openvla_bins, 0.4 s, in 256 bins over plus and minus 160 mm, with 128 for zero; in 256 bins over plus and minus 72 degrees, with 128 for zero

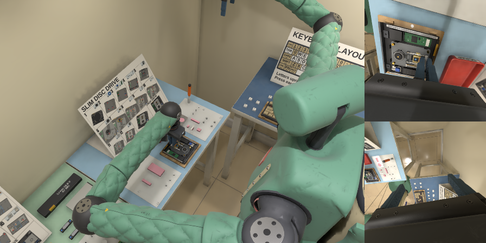R 211 -531 1396, 0 63 78, 44 -70 57, 110. L -44 96 1398, 2 64 76, -84 -41 36, 6. Camera 1978, 0 -63 -78

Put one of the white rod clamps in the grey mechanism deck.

128 128 128 128 128 128 255 128 127 127 128 128 128 14
